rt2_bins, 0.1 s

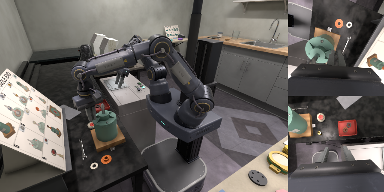R 335 -241 953, 38 0 -93, 0 -100 0, 48. L 560 28 943, 0 0 -100, 98 21 0, 9. Base. Camera 609 622 1366, -41 -77 -49, -88 48 0

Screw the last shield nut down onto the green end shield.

0 128 128 128 128 128 128 145 121 114 132 128 127 142 254 128 128 128
